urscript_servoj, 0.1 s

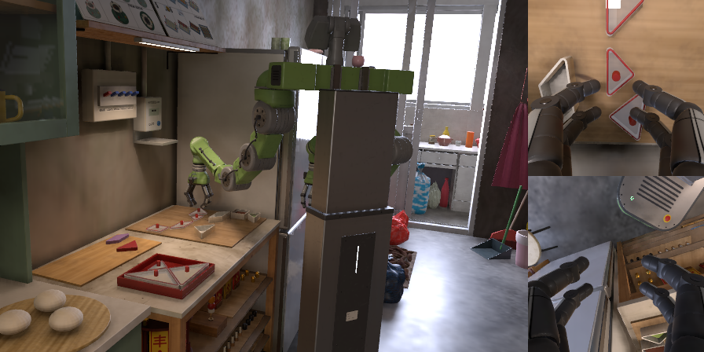R joints -12 -52 73 96 70 -160 -35, 326 -146 109, 0 0 -100, -46 89 0, 60, tips 18 -38 147, 18 37 147, -18 37 147, -18 -38 147. L joints 9 29 11 71 122 145 -22, 589 279 75, 0 0 -100, 71 71 0, 36, tips 19 26 146, 18 -26 147, -18 -26 147, -18 26 146. Torso joints 696. Base. Camera -1296 929 616, 87 -45 -20, -45 -89 5
servoj([-0.2043, -0.9087, 1.2736, 1.6782, 1.2270, -2.7847, -0.6134]) # right
rq_move(134) # right
set_thumb([0.018, -0.038, 0.147]) # right
set_index([0.018, 0.037, 0.147]) # right
set_middle([-0.018, 0.037, 0.147]) # right
set_ring([-0.018, -0.038, 0.147]) # right
servoj([0.1604, 0.5014, 0.2001, 1.2446, 2.1353, 2.5310, -0.3841]) # left
rq_move(183) # left
set_thumb([0.019, 0.026, 0.146]) # left
set_index([0.018, -0.026, 0.147]) # left
set_middle([-0.018, -0.026, 0.147]) # left
set_ring([-0.018, 0.026, 0.146]) # left
set_torso([0.696])
set_base([0.000, 0.000, 0.0000])

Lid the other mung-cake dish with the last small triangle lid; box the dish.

rq_move(133) # right
set_index([0.018, 0.038, 0.147]) # right
set_middle([-0.018, 0.038, 0.147]) # right
servoj([0.1607, 0.5015, 0.1962, 1.2452, 2.1407, 2.5240, -0.3788]) # left
rq_move(186) # left
set_thumb([0.019, 0.024, 0.146]) # left
set_index([0.018, -0.023, 0.147]) # left
set_middle([-0.018, -0.023, 0.147]) # left
set_ring([-0.018, 0.024, 0.146]) # left
